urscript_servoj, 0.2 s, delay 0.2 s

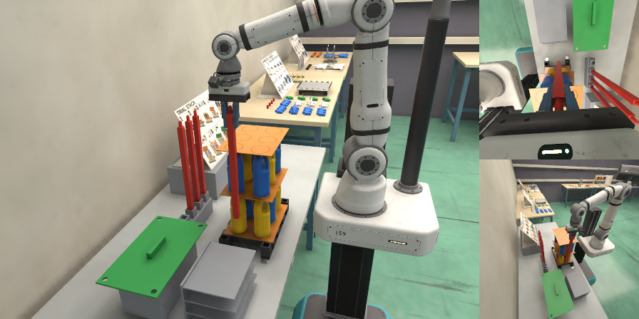R joints 79 -2 109 0 72 101, 133 -384 504, 0 0 -100, 0 -100 0, 19. Torso joints 553. Base. Camera 1071 -20 868, -85 -31 -43, -32 95 -5
servoj([1.3826, -0.0289, 1.9096, 0.0012, 1.2594, 1.7561])
rq_move(210)
set_torso([0.553])
set_base([0.000, 0.000, 0.0000])

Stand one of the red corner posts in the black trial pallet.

servoj([1.3688, -0.1911, 2.1003, 0.0025, 1.2349, 1.7694])
rq_move(224)
set_base([0.000, 0.000, 0.0005])
